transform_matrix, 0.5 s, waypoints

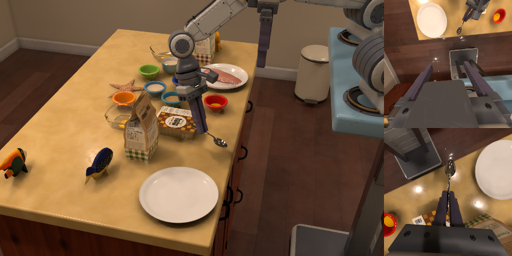R 692 164 77, -29 18 -94, 51 86 1, 6. L 542 279 384, 0 0 -100, 0 -100 0, 80. Camera 501 1116 776, 18 -79 -58, -97 -23 1
right matrix: -0.811 0.506 -0.294 0.692 0.474 0.862 0.178 0.164 0.344 0.005 -0.939 0.077; gripper: 0.006
left matrix: 1.000 0.000 0.000 0.542 0.000 -1.000 0.000 0.279 0.000 0.000 -1.000 0.384; gripper: 0.080

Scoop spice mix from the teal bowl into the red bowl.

right matrix: -0.653 0.754 -0.076 0.753 0.748 0.657 0.091 0.058 0.119 0.002 -0.993 0.101; gripper: 0.000
